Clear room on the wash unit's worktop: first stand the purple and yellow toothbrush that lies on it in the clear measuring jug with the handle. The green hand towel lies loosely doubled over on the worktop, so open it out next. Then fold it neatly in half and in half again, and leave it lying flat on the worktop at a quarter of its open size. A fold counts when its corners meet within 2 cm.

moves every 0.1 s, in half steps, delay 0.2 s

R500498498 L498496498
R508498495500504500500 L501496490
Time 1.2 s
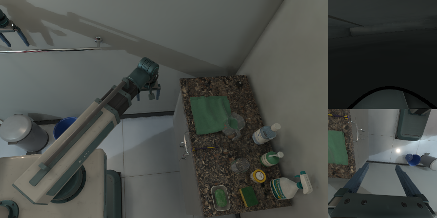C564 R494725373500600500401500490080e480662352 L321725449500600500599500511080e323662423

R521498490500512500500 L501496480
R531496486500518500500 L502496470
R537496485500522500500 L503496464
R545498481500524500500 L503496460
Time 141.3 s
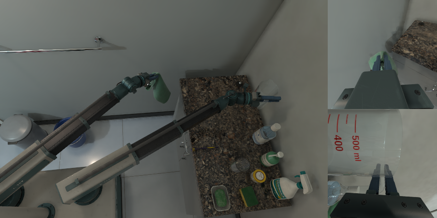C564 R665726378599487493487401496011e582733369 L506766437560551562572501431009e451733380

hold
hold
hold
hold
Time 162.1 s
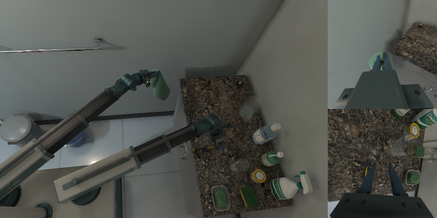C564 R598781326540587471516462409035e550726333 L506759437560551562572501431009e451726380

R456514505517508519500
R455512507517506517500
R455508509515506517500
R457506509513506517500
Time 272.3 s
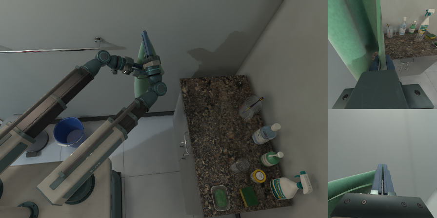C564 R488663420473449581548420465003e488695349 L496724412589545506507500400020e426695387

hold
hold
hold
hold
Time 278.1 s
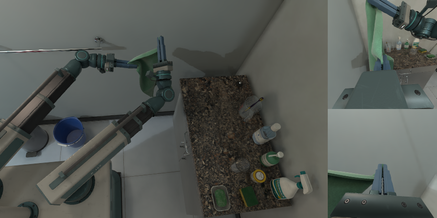C564 R506666417489453588573436475003e495695344 L479706409599516504504500400003e406695384

R517494491499502516500 L476454494501502480500
R517494489499502516500 L477450492501502480500
R519494489501504514500 L474448494502502478500
R519492491501504514500 L472446494502502478500
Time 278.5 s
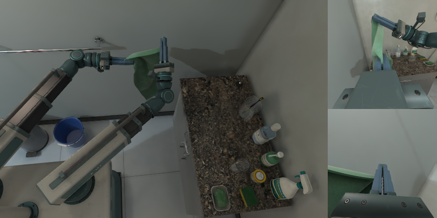C564 R510666415496453588580445474003e494695342 L476697408600503503503500400003e402695383

R517492491501504514500 L472446496500502476500
R517492491503504514500 L472444496500502476500
R517492491503504514500 L476444494500502476500
R517492491503504514500 L476444494500502476500
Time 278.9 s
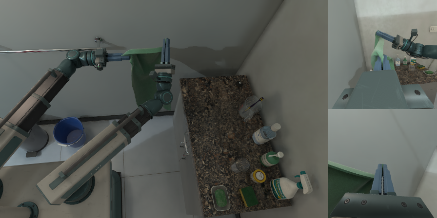C564 R513665414504452588585455472003e493695341 L472687407599487501501500400003e399695383

R517492491503504512500 L474444494502500476500
R517492491503504510500 L474444494500500476500
R517492491503504510500 L474446494500502476500
R517492491503506510500 L474446496500502476500
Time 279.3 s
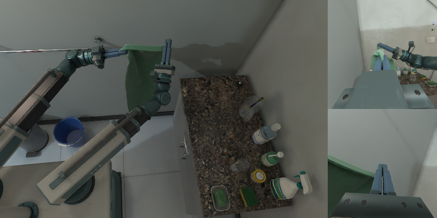C564 R515664412511451586589465469003e491695340 L470677406596471500500500400003e398695383

R519492491503506510500 L472448496500500476500
R521492491503506508500 L470450496500500476500
R521492491504506506500 L468452496500502478500
R521494493502504504500 L466456497499502480500
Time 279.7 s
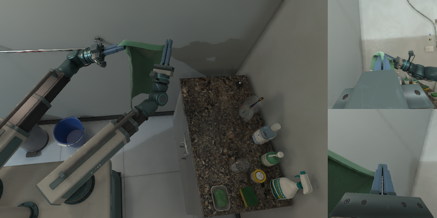C564 R515664411517449584591475467003e488695340 L469669405591458500499500400003e400695383

R520496495500504502500 L468466500499500484500
R522496498
hold
hold
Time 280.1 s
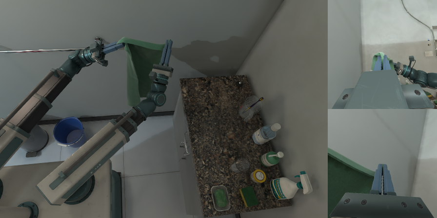C564 R515663410520449583592480466003e486695339 L468665405588452499499500400003e402695383

hold
hold
hold
hold
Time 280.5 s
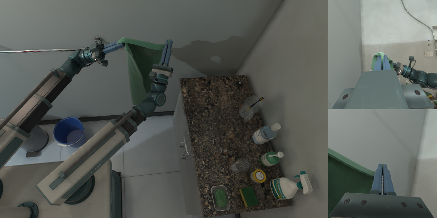C564 R515663410520448583592480466003e486695339 L468665405588452499499500400003e402695383

hold
hold
hold
hold
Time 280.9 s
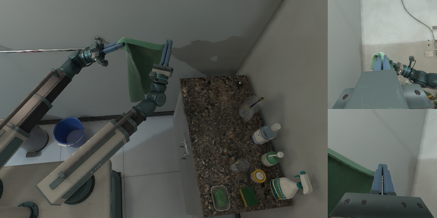C564 R515663410520448583592480466003e486695339 L468665405588452499499500400003e402695383

hold
hold
hold
hold
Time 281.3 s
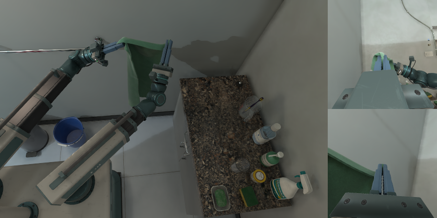C564 R515663410520448583592480466003e486695339 L468665405588452499499500400003e402695383

hold
hold
hold
hold
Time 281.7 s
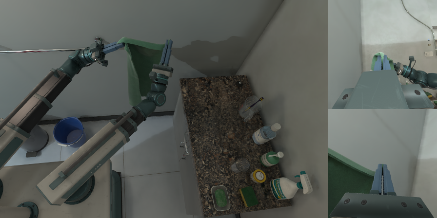C564 R515663410520448583592480466003e486695339 L468665405588452499499500400003e402695383

hold
hold
hold
hold
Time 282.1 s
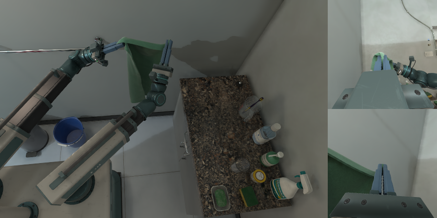C564 R515663410520448583592480466003e486695339 L468665405588452499499500400003e402695383

hold
hold
hold
hold
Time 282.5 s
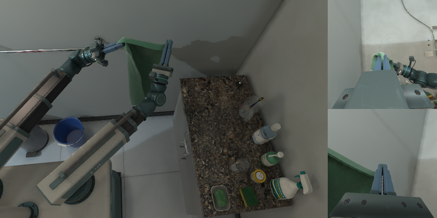C564 R515663410520448583592480466003e486695339 L468665405588452499499500400003e402695383

hold
hold
hold
hold
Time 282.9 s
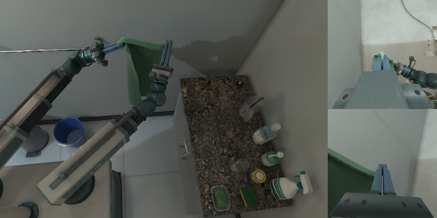C564 R515663410520448583592480466003e486695339 L468665405588452499499500400003e402695383

hold
hold
hold
hold
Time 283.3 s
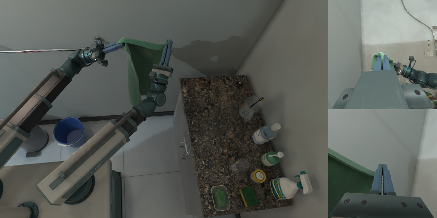C564 R515663410520448583592480466003e486695339 L468665405588452499499500400003e402695383

hold
hold
hold
hold
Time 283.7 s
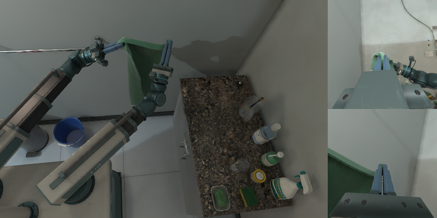C564 R515663410520448583592480466003e486695339 L468665405588452499499500400003e402695383

hold
hold
hold
hold
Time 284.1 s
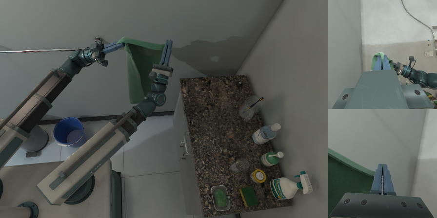C564 R515663410520448583592480466003e486695339 L468665405588452499499500400003e402695383

hold
hold
hold
hold
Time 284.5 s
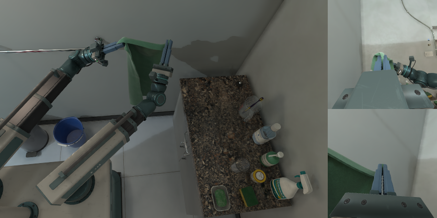C564 R515663410520448583592480466003e486695339 L468665405588452499499500400003e402695383

hold
hold
hold
hold
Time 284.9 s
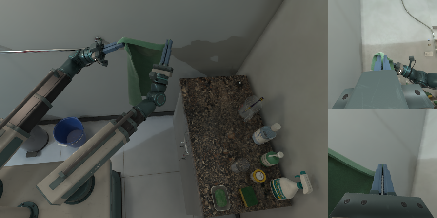C564 R515663410520448583592480466003e486695339 L468665405588452499499500400003e402695383

hold
hold
hold
hold
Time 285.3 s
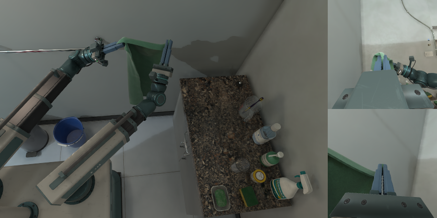C564 R515663410520448583592480466003e486695339 L468665405588452499499500400003e402695383

hold
hold
R520496497 L474478500499502490500
L482478499497506490500
R518494495500504498500 L488480499495508492500
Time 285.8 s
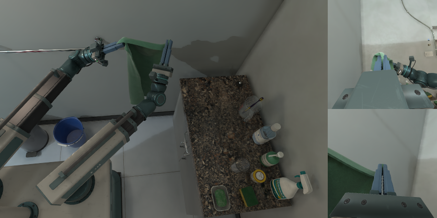C564 R515663410520448583592480466003e486695339 L468665405587452499499500400003e402695383

L492480499493508491500
R514494495 L494480498493508491500
R512494495 L498482496492510493500
R509494493500504498500 L502484494490512495500
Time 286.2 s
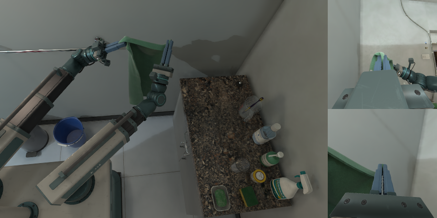C564 R516663409521448583591480465003e486695339 L471664405586450496493496400003e404695385

R507494492 L506486494488512495500
R505494492502502498500 L510488495488514495500
R505494492 L513490493488516495500
R503494492 L513492491486518497500
